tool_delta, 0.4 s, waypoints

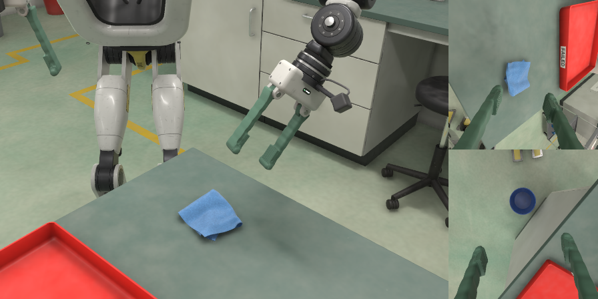R -381 343 818, 0 100 0, 100 0 4, 124. L 51 453 708, -55 79 -27, -71 -62 -34, 70. Camera 1408, 0 54 84, 100 0 0

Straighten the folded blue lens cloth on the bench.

R500500500 L463485528476512489470
